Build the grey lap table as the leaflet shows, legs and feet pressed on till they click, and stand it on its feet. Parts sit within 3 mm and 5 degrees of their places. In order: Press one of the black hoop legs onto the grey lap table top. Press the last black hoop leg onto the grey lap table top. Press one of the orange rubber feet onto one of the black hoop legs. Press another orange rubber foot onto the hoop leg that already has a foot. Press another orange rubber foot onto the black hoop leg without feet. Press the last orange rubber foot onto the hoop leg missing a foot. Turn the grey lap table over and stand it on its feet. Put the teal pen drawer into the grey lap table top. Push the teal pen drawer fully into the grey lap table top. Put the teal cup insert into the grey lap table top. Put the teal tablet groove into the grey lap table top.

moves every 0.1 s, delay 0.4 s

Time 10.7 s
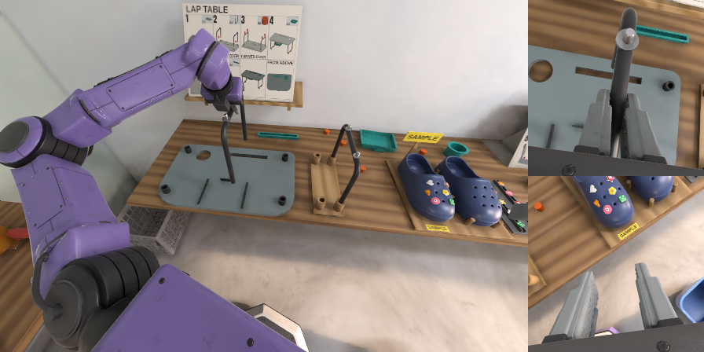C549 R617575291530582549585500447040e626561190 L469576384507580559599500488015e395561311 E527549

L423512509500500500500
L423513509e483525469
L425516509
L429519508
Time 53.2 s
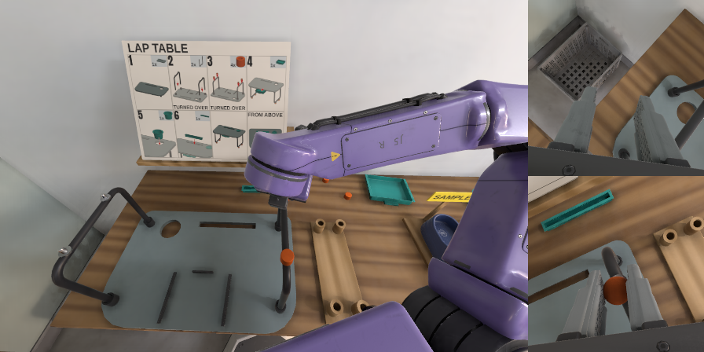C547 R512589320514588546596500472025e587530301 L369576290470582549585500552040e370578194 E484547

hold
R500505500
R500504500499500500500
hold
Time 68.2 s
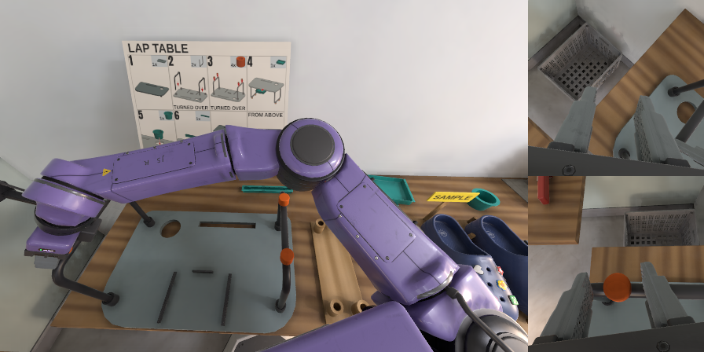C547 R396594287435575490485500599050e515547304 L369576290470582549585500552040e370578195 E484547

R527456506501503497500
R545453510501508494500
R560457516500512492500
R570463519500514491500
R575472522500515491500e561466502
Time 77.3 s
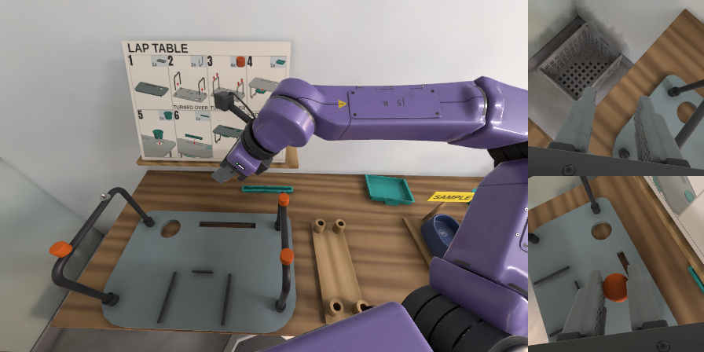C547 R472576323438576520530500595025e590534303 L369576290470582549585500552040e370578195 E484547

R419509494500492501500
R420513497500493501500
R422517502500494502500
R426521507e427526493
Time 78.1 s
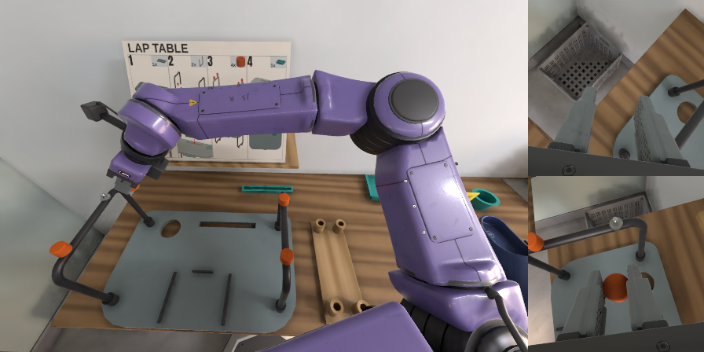C547 R419580318435576506509500600025e535538311 L369576290470582549585500552040e370578195 E484547

hold
hold
hold
hold
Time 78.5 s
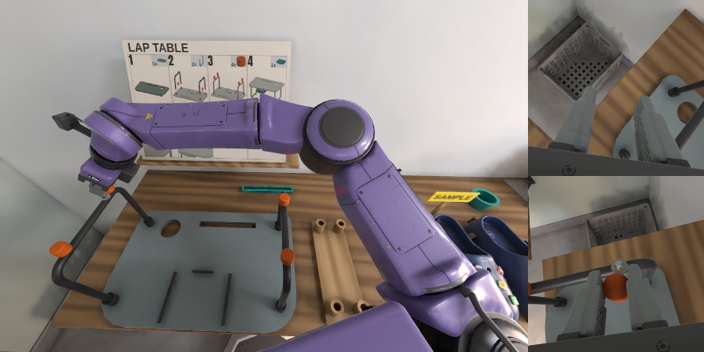C547 R404586321435576506510500600025e524543308 L369576290470582549585500552040e370578195 E484547

R494503500
R488505501
R483507502
R482508502499501501500
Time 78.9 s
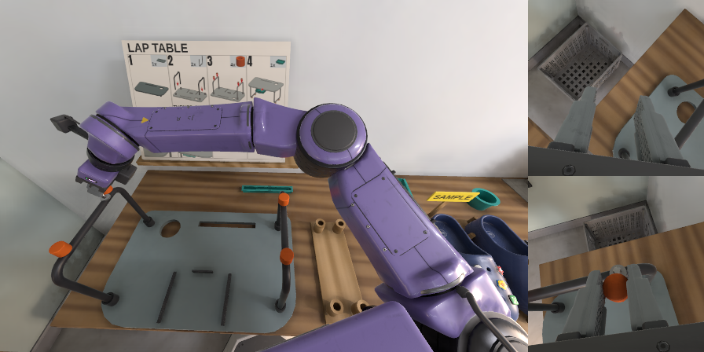C547 R403586321435575508511499599025e522543308 L369576290470582549585500552040e370578195 E484547

R487508502
R493508501
R498510501
R500513500
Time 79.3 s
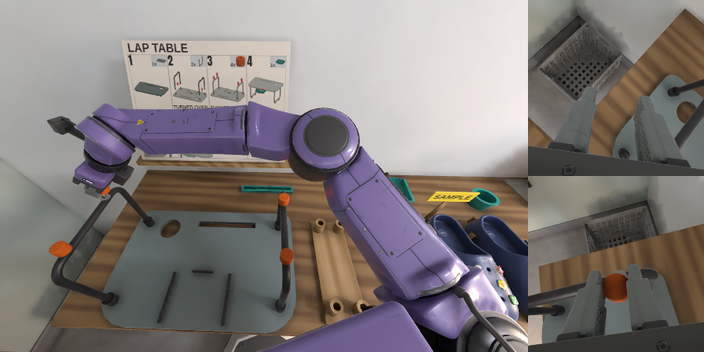C547 R399588322435575507511500599025e518546306 L369576290470582549585500552040e370578195 E484547

R500515500
R500515500
hold
hold
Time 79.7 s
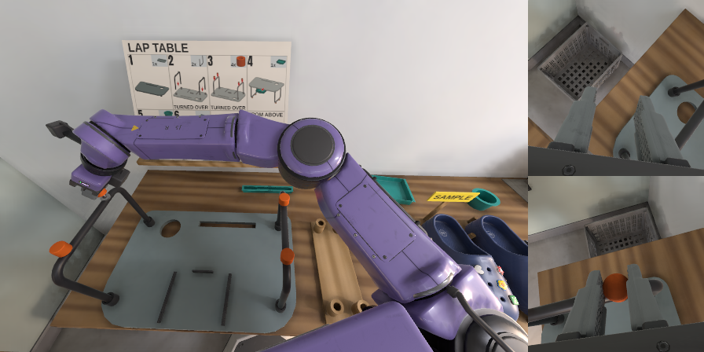C547 R397590322434575507512501599025e516548306 L369576290470582549585500552040e370578195 E484547

R500504500
hold
hold
R500501500
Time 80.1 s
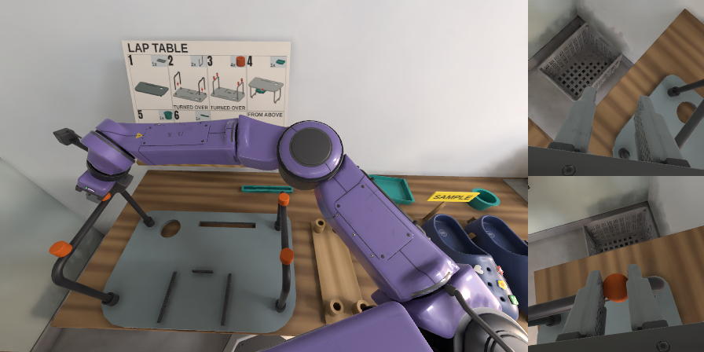C547 R397594322434575508512500599025e516550307 L369576290470582549585500552040e370578195 E484547

R500498500
hold
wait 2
R500497500500500500500
hold
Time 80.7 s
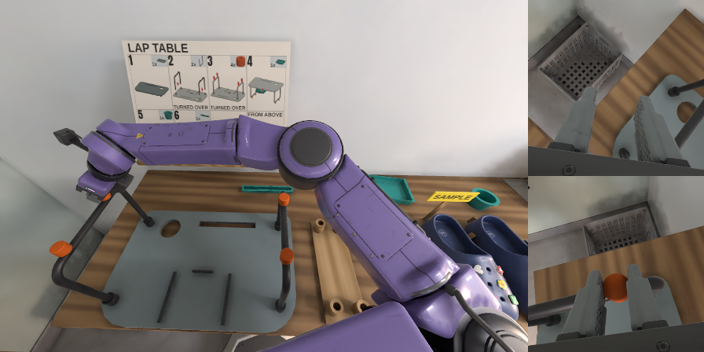C547 R397594322434575508512500599025e516549307 L369576290470582549585500552040e370578195 E484547

hold
R500500500
hold
hold
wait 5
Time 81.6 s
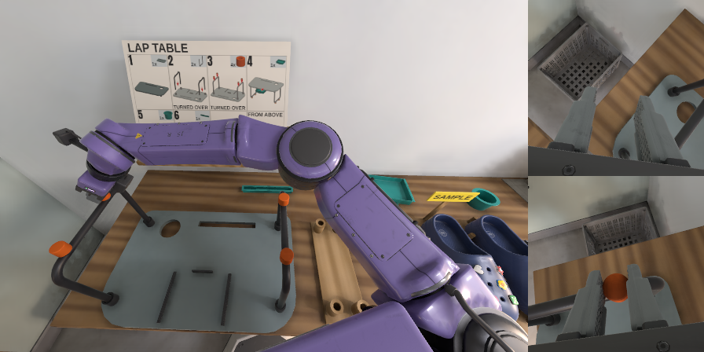C547 R397594322434575508512500599025e516549306 L369576290470582549585500552040e370578195 E484547

R500500500500500500525
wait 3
R501496500
R504484499
R511471497500499500500
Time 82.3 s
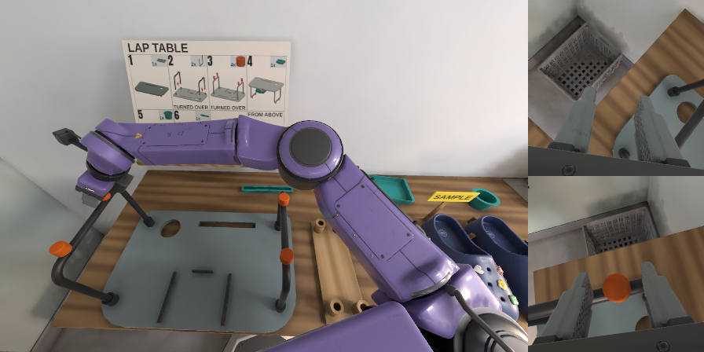C547 R397594322434575508512500599050e516549306 L369576290470582549585500552040e370578195 E484547

R528463490500493499500
R546463485500489499500
R562468484499489499500
R571474488499493498500
R576479494499498498500
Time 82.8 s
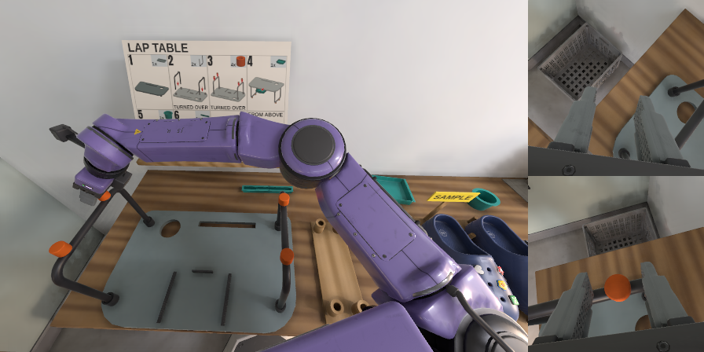C547 R398590322434575508511500599050e517548306 L369576290470582549585500552040e370578195 E484547

R577482498500503497500e573479504
R578484502500506498500e574481498
R578486505500509497500
R579488508499512497500
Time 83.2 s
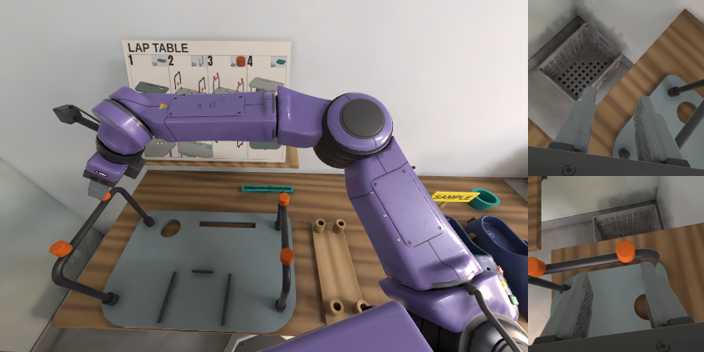C547 R417578317434575501501500600050e539539313 L369576290470582549585500552040e370578195 E484547

R579490510499514497500
R579492512499516497500
R579493514499517498500
R579494516499519497500
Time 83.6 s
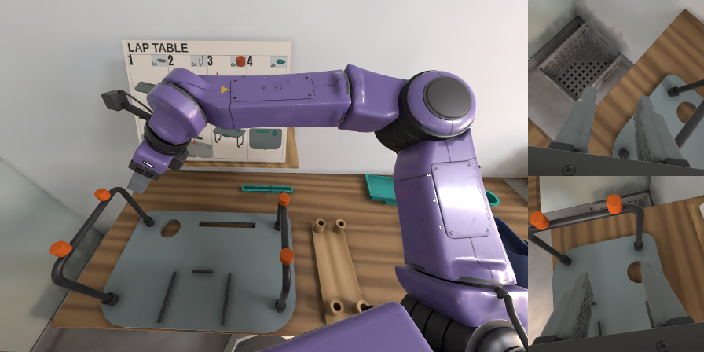C547 R438574318435576505506500600050e558534312 L369576290470582549585500552040e370578195 E484547

R579495518499521498500
R579496520499522497500
R579498521499524497500
R579499523498525497500
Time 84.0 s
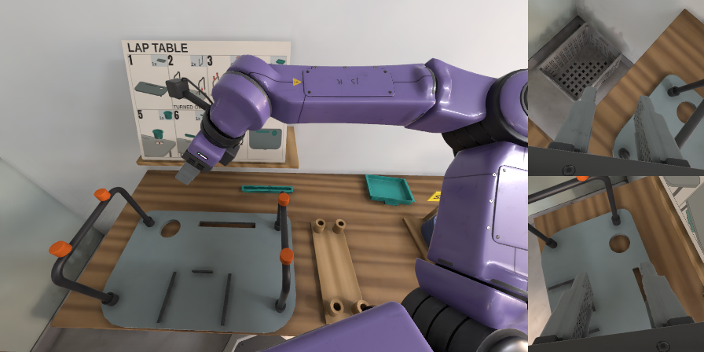C547 R466570322439577516525500597050e586534305 L369576290470582549585500552040e370578195 E484547

R579501525498527497500
R579503528498529498500
R578505530498531498500
R577508533498533498500e527534482
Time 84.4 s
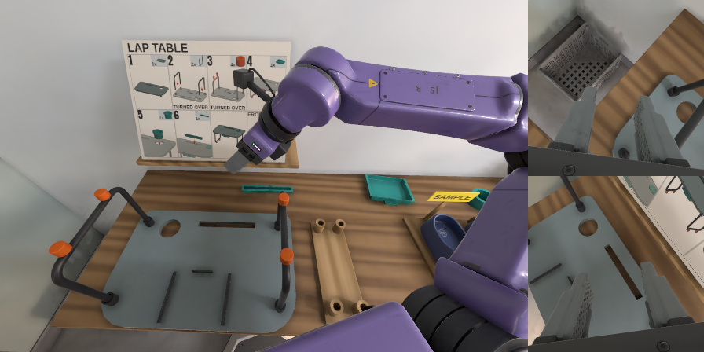C547 R491569328446579529547500588050e604539295 L369576290470582549585500552040e370578195 E484547

R574510535498535498500
R569514537498537498500
R562515537499536498500
R550515533499532498500
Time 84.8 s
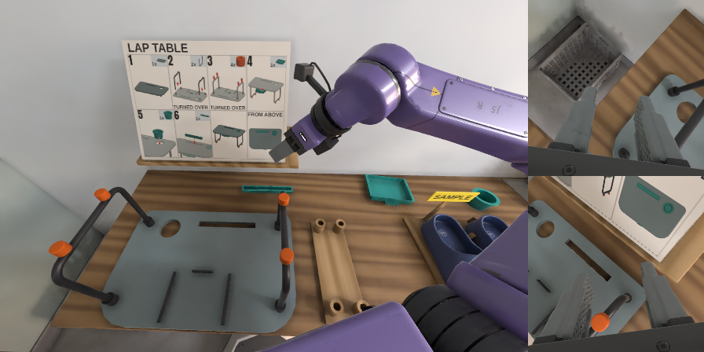C547 R512569336456580541569501573050e614547289 L369576290470582549585500552040e370578195 E484547

R537513527499526498500
R523509517499517499500
R512505509500509499500
hold
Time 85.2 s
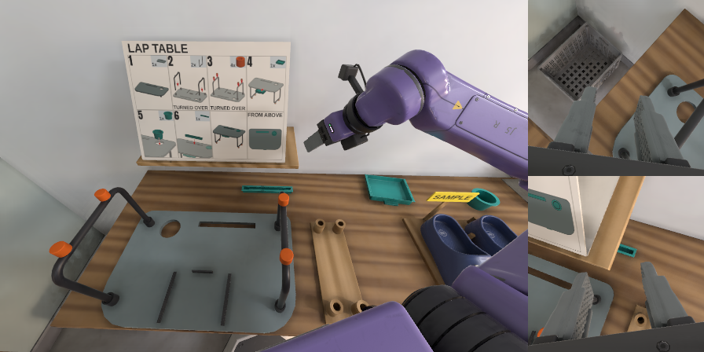C547 R534573347474581552591502542050e620557284 L369576290470582549585500552040e370578195 E484547

hold
R500500500
hold
B499500498
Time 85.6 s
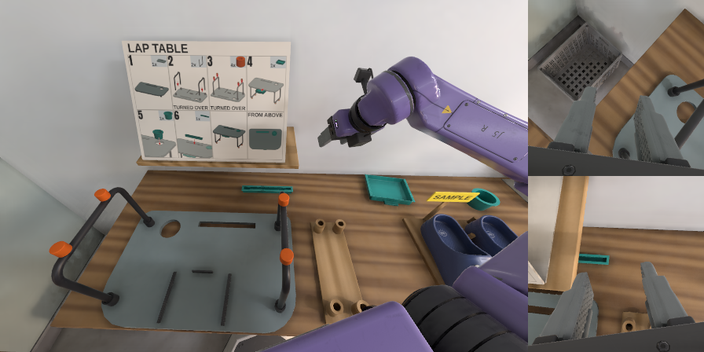C547 R544576354487582556598501521050e620558284 L369576290470582549585500552040e370578194 E484547

B496500493
R500500500 B492500485
B488500477
R502499499 L502499499 B484500469
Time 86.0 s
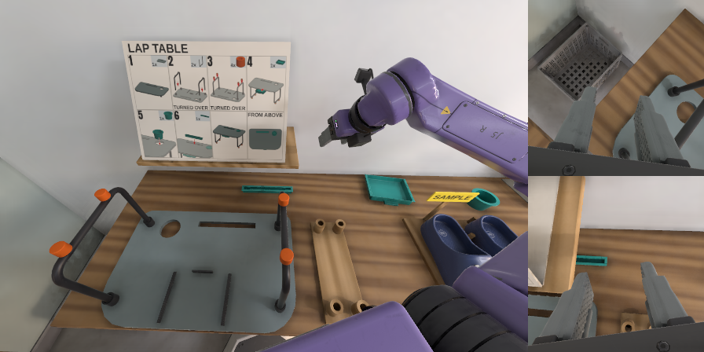C547 R544576354488582556598500520050e620558284 L369576290470582549585500552040e370578195 E484547

R502500499500501500500 B480501462
B476501455
L501499500 B472501448
B468502443
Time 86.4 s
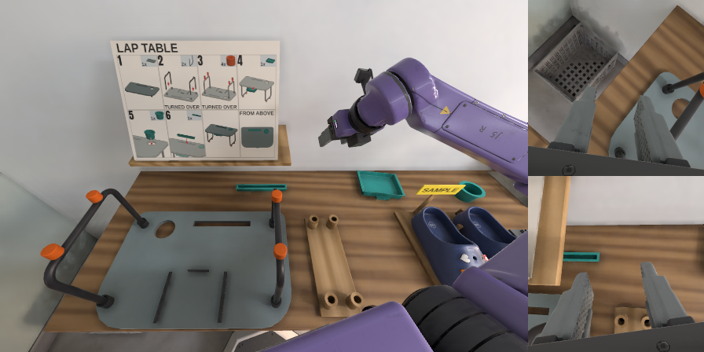C547 R544577354488582556598500520050e620558284 L369576290470582549585500552040e370578194 E484547

R501499498 B465502435
B463502431
L500500500 B460503427
B457503421
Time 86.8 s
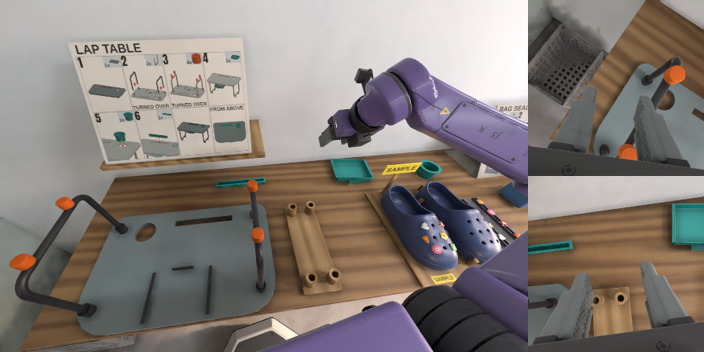C547 R544577354489582556598500519050e620558284 L369576290470582549585500552040e370577194 E484547

L500500500 B455503417
B454504415
R500499499 B453504411
L500500500 B452504409
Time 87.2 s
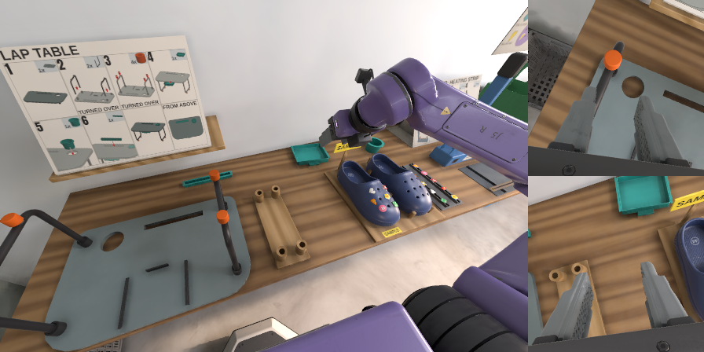C547 R545577354489582556598500519050e620558284 L369576290470582549585500552040e370577194 E484547

B451504410
B450505408
B450505408
B451505410
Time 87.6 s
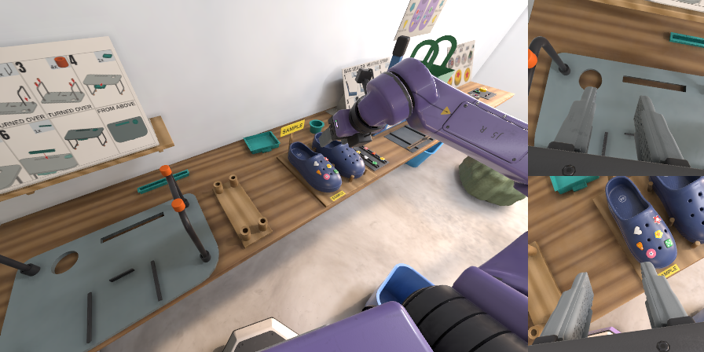C547 R545577354489582556598500519050e617558290 L369576290470582549585500552040e370577193 E484547

B452504413
R499500500 B453504414
B455504416
B457504419
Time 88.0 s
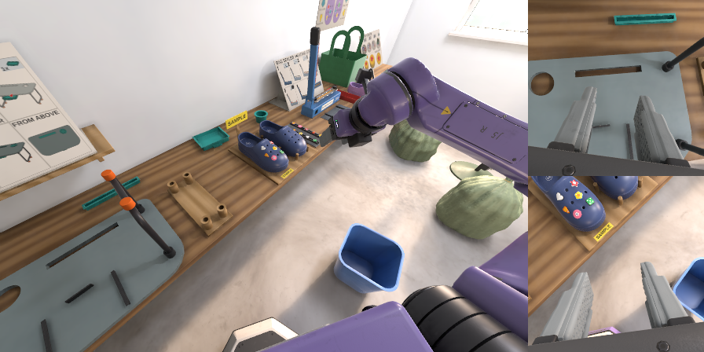C547 R545576354489582556598500519050e620558284 L369576291470582549585500552040e370577195 E484547

B459504425
B461503430
B464503435
B467503440
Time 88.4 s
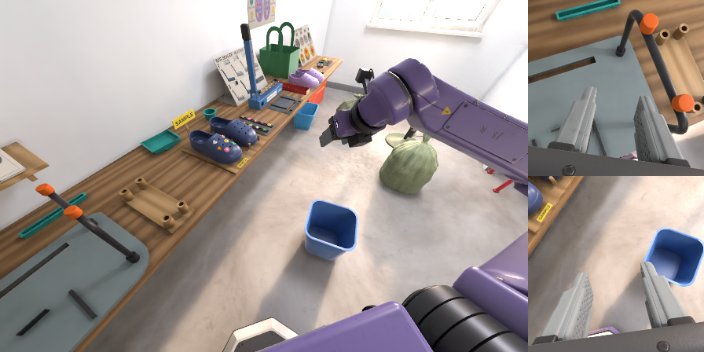C547 R545576354489582556598500519050e618558290 L369576291470582549585500552040e370577193 E484547

L499501500 B471503445
R499500501 L499500500 B474502454
B478502462
L498501499 B482502469
